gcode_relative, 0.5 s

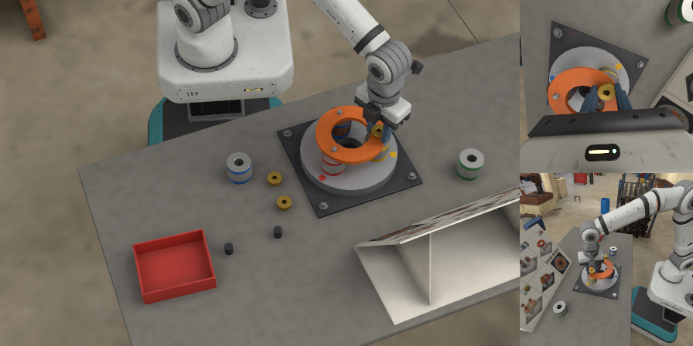R 488 368 103, 0 0 -100, 75 66 0, 30. Camera 1563 77 1559, -56 2 -83, 7 100 -2

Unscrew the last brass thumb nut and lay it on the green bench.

G91 G1 X0.3 Y0.2 Z0.2 A-0.4 B0.0 C59.9 S0.0
